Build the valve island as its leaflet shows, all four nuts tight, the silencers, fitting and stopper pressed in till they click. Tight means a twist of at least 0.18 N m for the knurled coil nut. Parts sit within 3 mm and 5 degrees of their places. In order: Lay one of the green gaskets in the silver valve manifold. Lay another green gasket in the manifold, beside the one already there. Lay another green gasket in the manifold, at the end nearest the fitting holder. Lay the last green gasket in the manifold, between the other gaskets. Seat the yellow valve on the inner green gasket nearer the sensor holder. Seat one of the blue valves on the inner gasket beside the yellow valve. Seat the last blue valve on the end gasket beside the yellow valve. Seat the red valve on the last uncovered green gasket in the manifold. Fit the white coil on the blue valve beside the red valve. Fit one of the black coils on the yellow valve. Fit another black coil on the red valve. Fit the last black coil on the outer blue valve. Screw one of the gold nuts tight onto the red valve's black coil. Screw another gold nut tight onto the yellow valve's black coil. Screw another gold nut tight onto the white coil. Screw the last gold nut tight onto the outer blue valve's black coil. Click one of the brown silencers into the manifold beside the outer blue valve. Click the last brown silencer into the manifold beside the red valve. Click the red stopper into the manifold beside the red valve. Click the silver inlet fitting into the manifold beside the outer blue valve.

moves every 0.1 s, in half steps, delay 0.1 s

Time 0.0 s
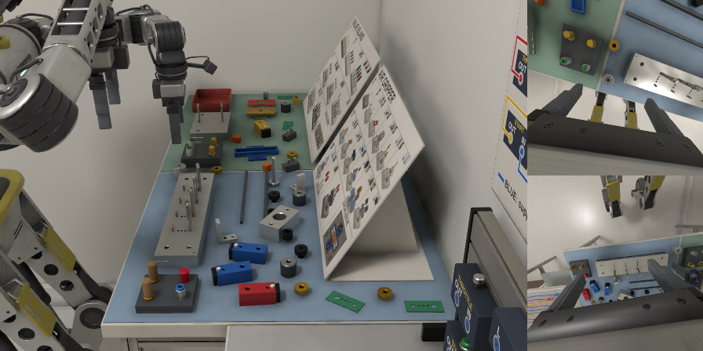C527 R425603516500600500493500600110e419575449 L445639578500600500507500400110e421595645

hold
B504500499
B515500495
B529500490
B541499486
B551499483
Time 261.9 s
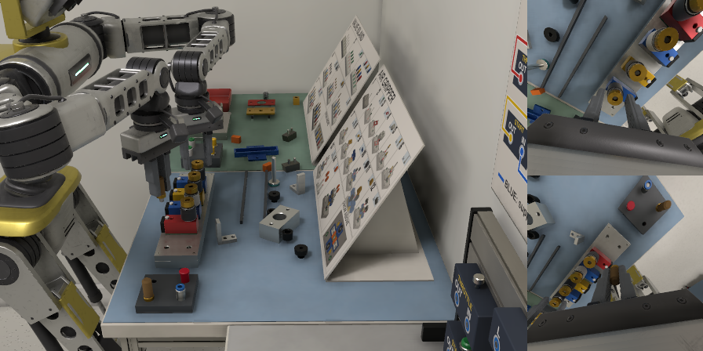C527 R447635502500600500441500420015e421579434 L458647551500600500408500461037e467592622

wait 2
R500500502 L500498500
R502500508 L500486502
R504500520 L503474503500498500500
R511500549 L508470519500494500500
R518500580e576476565 L514472538500488500500
R522500608 L528484570500484500500e479486570
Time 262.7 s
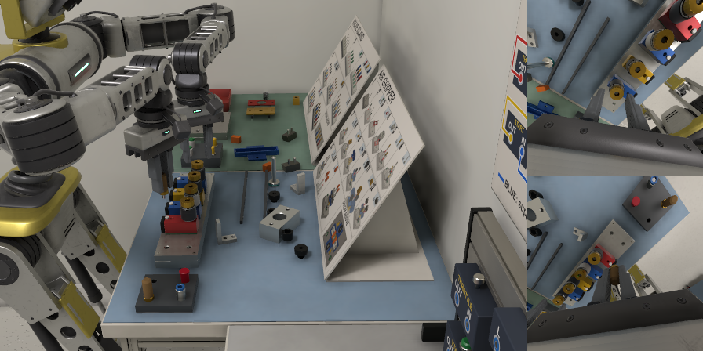C527 R448635507500600500441500420015e427578438 L459642552500600500408500460037e467590624

R524498620 L538494598500482500500
R526498625 L543500613500480500500
R526500625 L544502617502480500500
R525500623 L544500617502480500500
R524504620 L543500613500480500500
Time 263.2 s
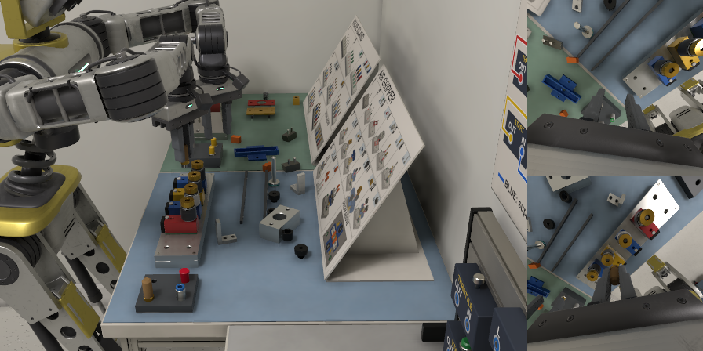C527 R455635539500600499441499420015e450573468 L469640579500600500417500444037e456589650

R522514602 L538500600500480500500
R517526578 L532500581502482500500
R512540546 L520500553502486500500
R507552523 L510500528502490500500
R504556507 L505500511502494500500
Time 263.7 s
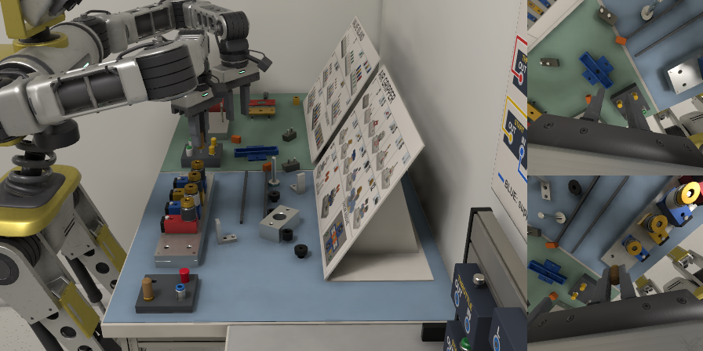C527 R459641564500600500441499420015e457576493 L478640603500600500428500431037e442591665

R502554502 L502500502
R500546500
R500536500
R500522498
R500510498
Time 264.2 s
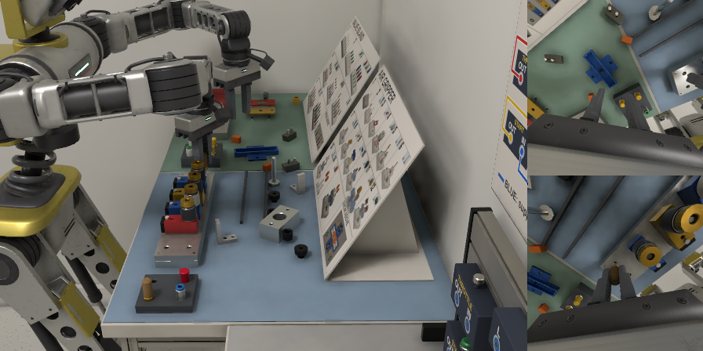C527 R460655565500600500441500420015e458583495 L479640605500600501430500429037e441591666

hold
hold
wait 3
R500502502
R500504502
R500506502
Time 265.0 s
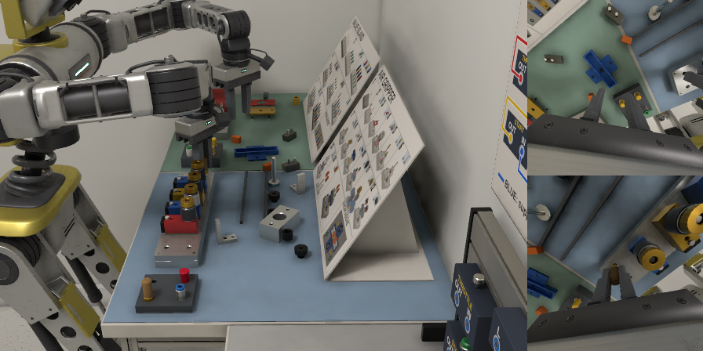C527 R460656565500600500441500420015e458584495 L479640605500600501430500429037e441591666

R498508500
R498508500
R500508500
hold
R500502500
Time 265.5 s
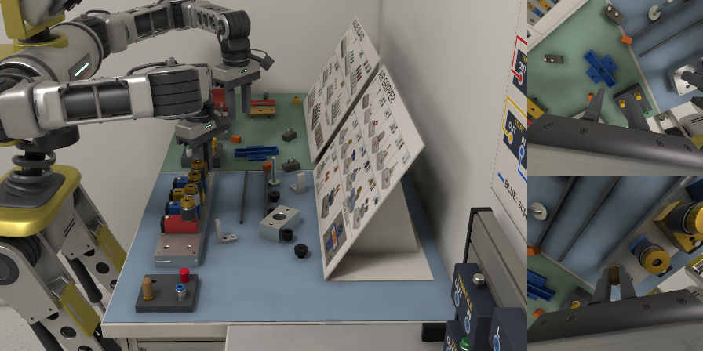C527 R460658565500600500441500420015e458585495 L479640605500600501430500429037e441591666

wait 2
R500504500
R500508500
R500510500
R500510500
hold
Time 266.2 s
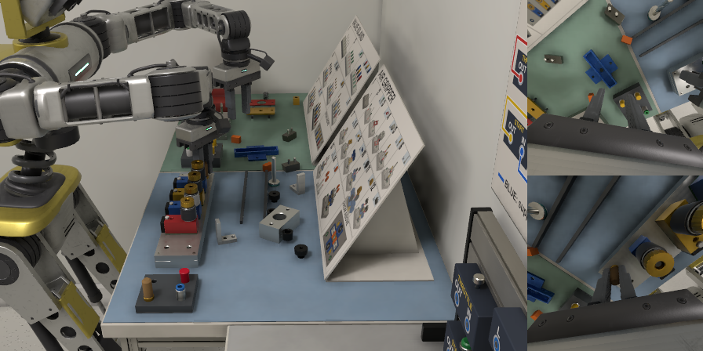C527 R460660565500600500441500420015e459586495 L479640605500600501430500429037e441591666

R500506500
R500504500
R500500500
R500498500
R500496500
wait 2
R500496500500500500514
R500496500500500500512
hold
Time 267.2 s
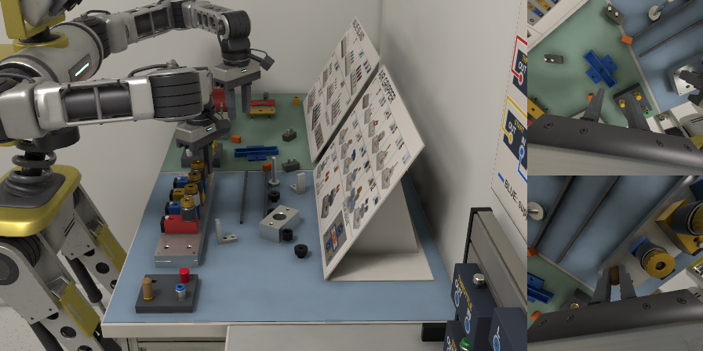C527 R460660565500600500441500420017e459586495 L479640605500600501430500429037e441591666

L500500500
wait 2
R500494500
R500482500
R500460500
R500434500
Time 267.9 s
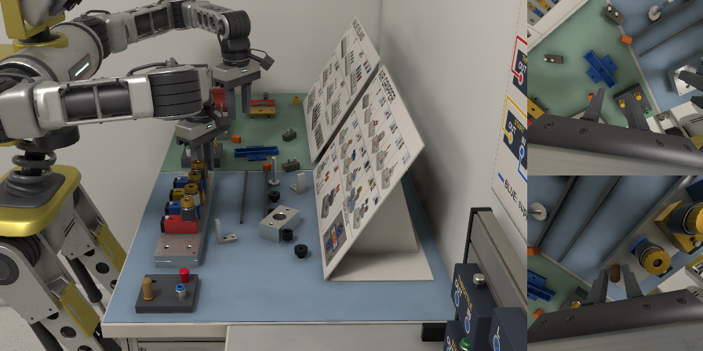C527 R460658565500600500441500420027e458585495 L479640605500600501430500429037e441591666

R499426496500500500505
R499438488
R495460466
R490482435500500500497
R487494405e480486408
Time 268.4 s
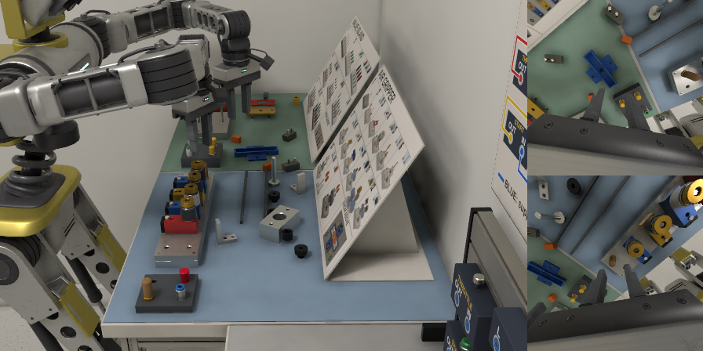C527 R459641562500600500441500420032e457577490 L479640605500600500430500429037e441591666

R483500385
R481500375
R480500373
R482502373
R482502373
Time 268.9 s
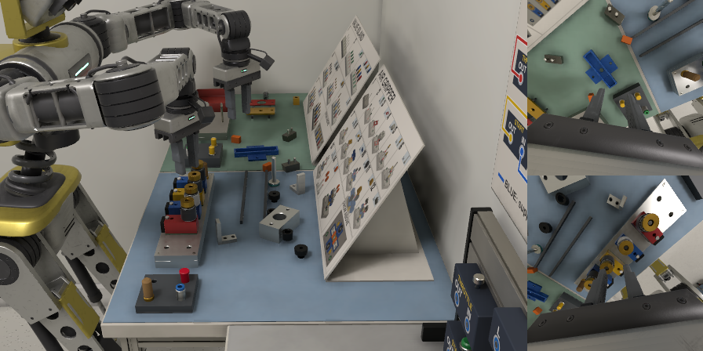C527 R455641530501600501440501420029e446575459 L479640605500600500430500429037e441590666

R480500373
R480500373
R482500371
R482502371
R483502375
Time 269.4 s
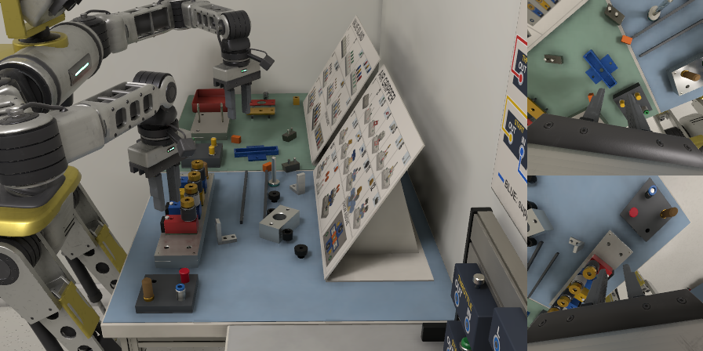C527 R449641495501600501440501420029e416582431 L479640605500600500430500429037e441590666

R482502379
R485510395
R488524419
R494534446
R498538472
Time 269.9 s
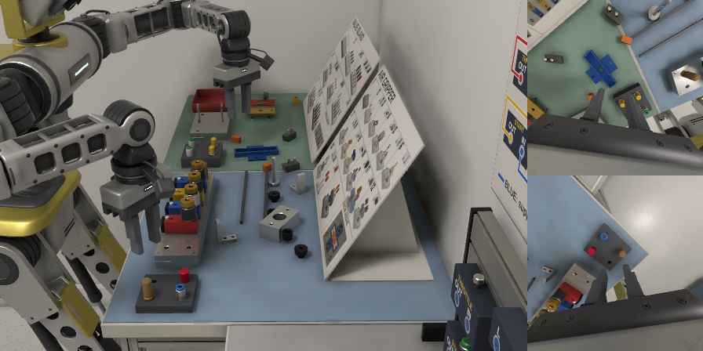C527 R445643466500600501441501420029e386591423 L479640605500600500430500429037e441590666

R500530490498500500500
R500516498
hold
hold
hold
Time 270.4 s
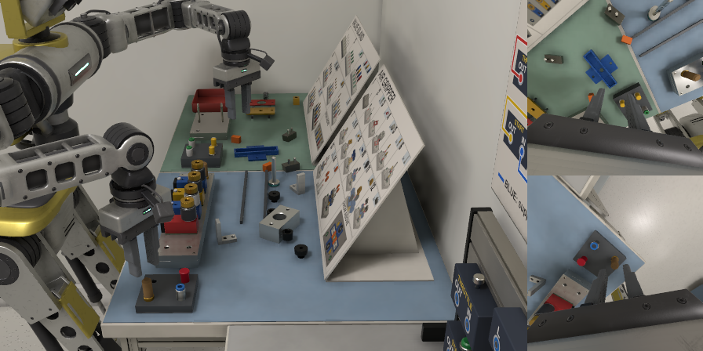C527 R444650462500600500441500420029e384592423 L479640605500600501430500429037e441590666

hold
R500506500
R500516500
R498532502
R498546502
R498548502
R500542502
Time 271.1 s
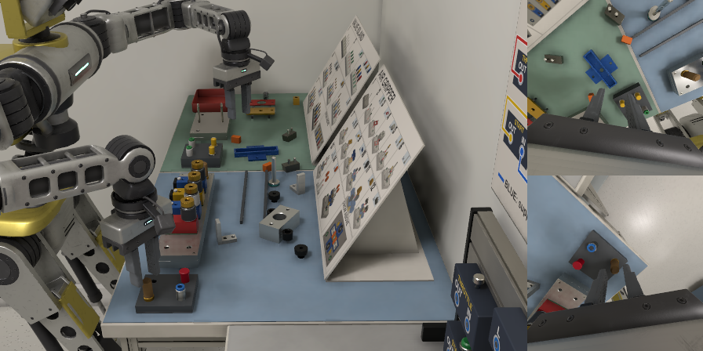C527 R444656463500600500441500420029e385592423 L479640605500600501430500429037e441590666

R500528500
R502514498
R500504500
hold
hold
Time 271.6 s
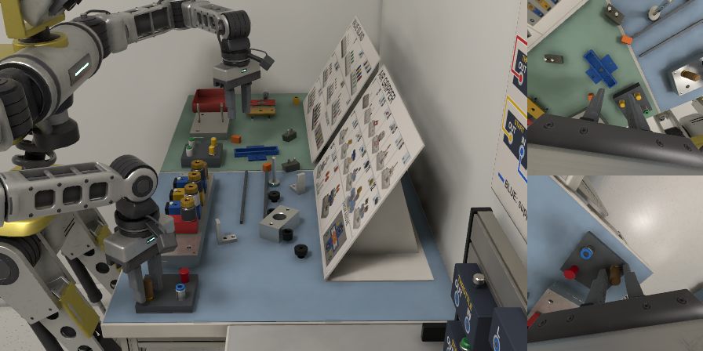C527 R444663463500600500441500420029e386593423 L479640605500600501430500429037e441590666

hold
R500500500500500500471
hold
hold
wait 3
R500494500
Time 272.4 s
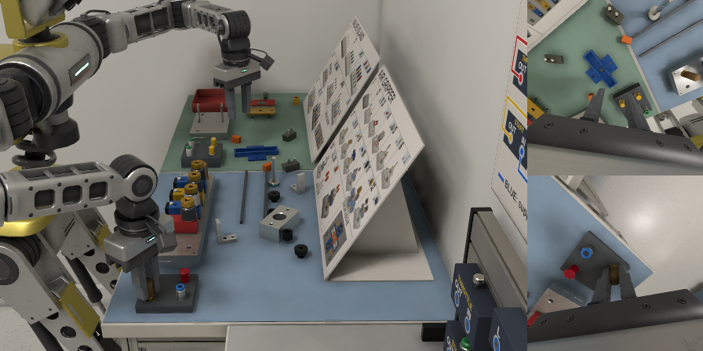C527 R444663463500600500441500420015e386593423 L479640605500600501430500429037e441590666

R500482500
R500460500
R500432500
R505426511
R512440526
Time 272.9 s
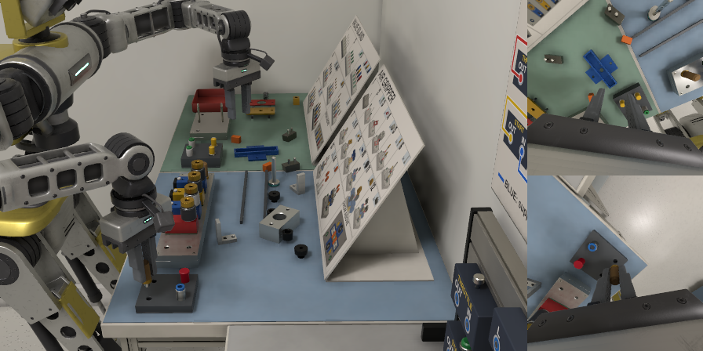C527 R444652463500600500440500420015e384592423 L479640605500600501430500429037e441590666

R524462552
R535482584
R543496601e619458527
R544504605 Le500496500
R538512588
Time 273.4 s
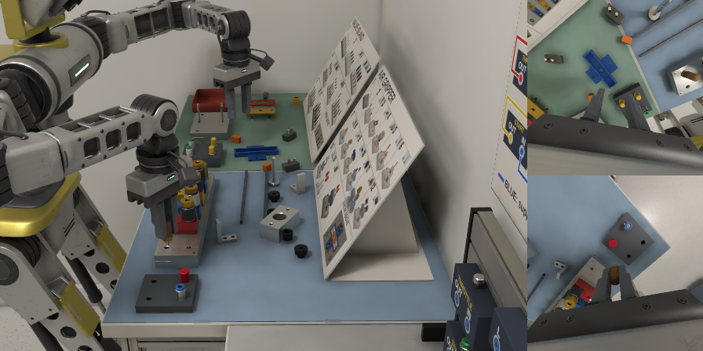C527 R453645483500600499441499419015e405586426 L479640605500600501430500429037e441591666

R527528566
R517540539
R506544517
R501536504
R500522500
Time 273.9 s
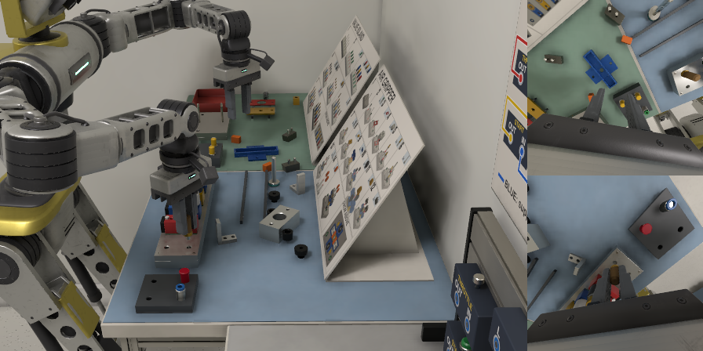C527 R458654496500600500441500420015e423584434 L479640605500600501430500429037e441590666

R502512500
hold
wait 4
R498502500
R496504501
R496506501
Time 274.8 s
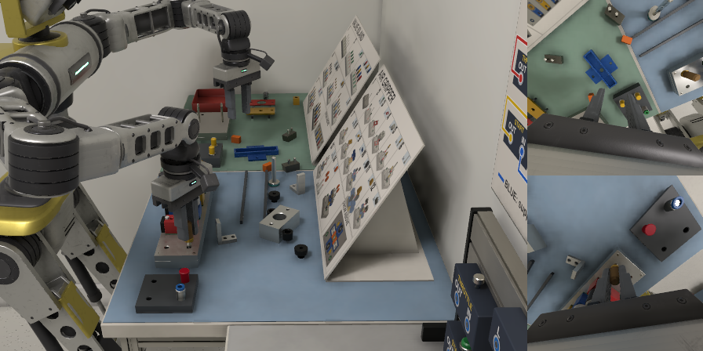C527 R458656496500600500441500420015e424586434 L479640605500600501430500429037e441590666

R498508500
R500508500
R502508500
hold
R500504500
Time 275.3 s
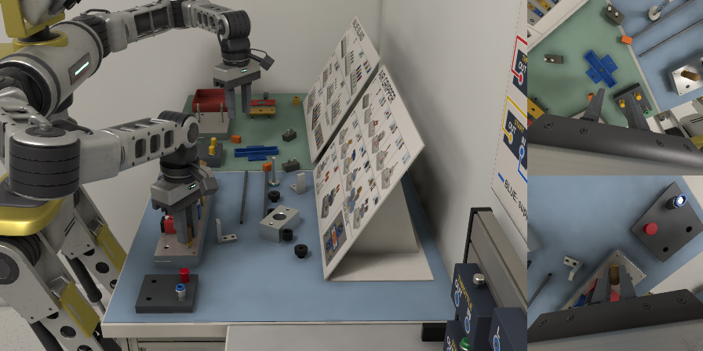C527 R458658496500600500441500420015e424587434 L479640605500600501430500429037e441590666

hold
hold
hold
R500502500
R500506500
R500510500
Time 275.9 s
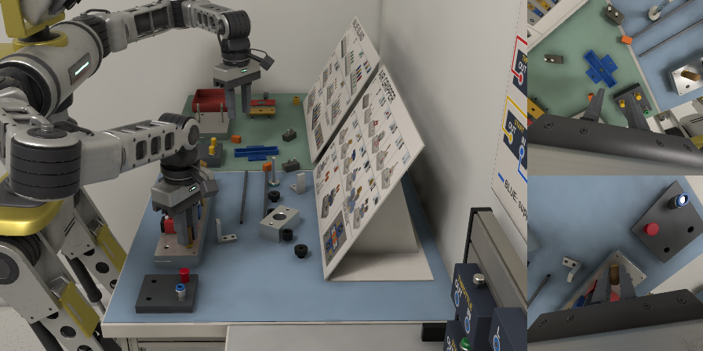C527 R458659496500600500441500420015e424587434 L479640605500600501430500429037e441590666

R498510500
R498508500
hold
R498504498
R498500498
R498498500
R498496500
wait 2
R498496500500500500515
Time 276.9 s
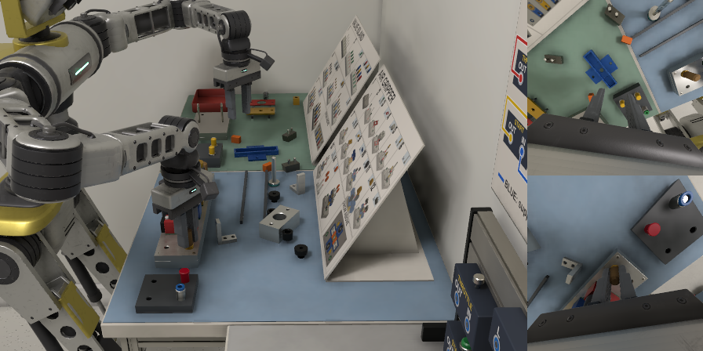C527 R458660496500600500441500420015e424588434 L479640605500600501430500429037e441590666

R498496500500500500512
hold
hold
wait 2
R500494500
R500482500
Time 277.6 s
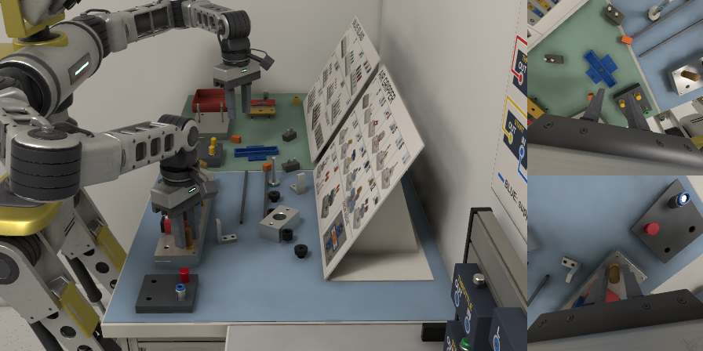C527 R458659496500600500441500420027e424588434 L479640605500600501430500429037e441590666

R500460498
R500434500
R501426496500500500504
R501438485
R502460463
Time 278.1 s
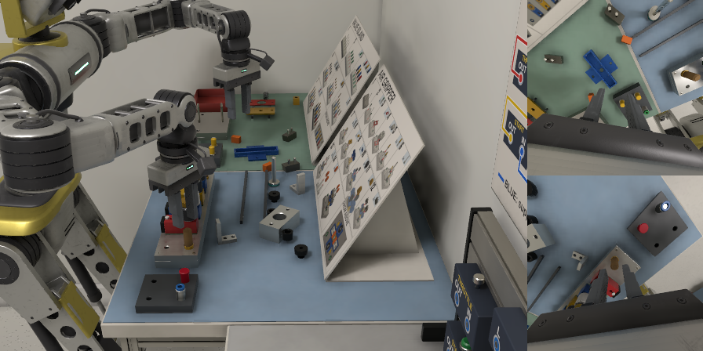C527 R458646496500600500441500420031e422583433 L479640605500600500430500429037e441590666

R502482434
R503502420
R503516421
R501528440
R501540467
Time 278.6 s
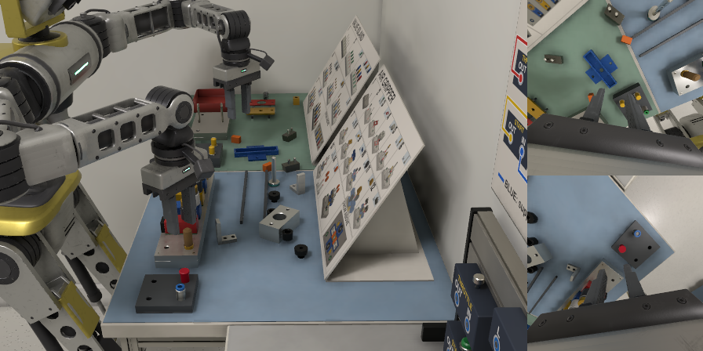C527 R458642479500600500441501420031e408585427 L479640605500600500430500429037e441590666

R501536487
R499522496
hold
R500502500
hold
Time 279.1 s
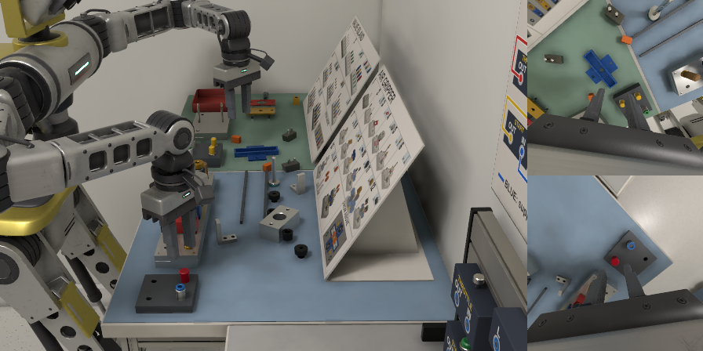C527 R458650474500600500441500420031e405588426 L479640605500600501430500429037e441590666

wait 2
R500506500
R500516500
R500532500e507498505
R502546500e509504502 Le498498500
R502548500
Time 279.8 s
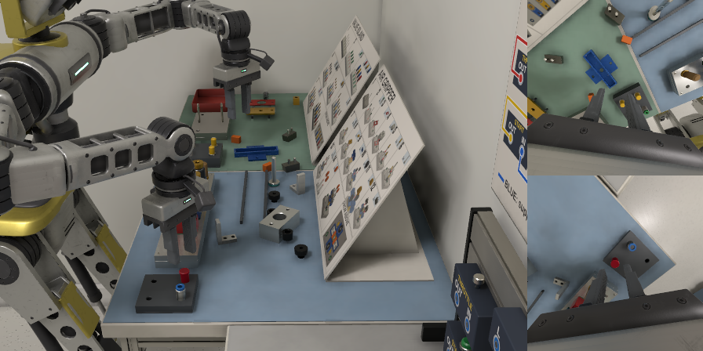C527 R458654474500600500441500420031e406588426 L479640605500600501430500429037e441590666

R500544500
R500528500
R500514500
R500506500
hold
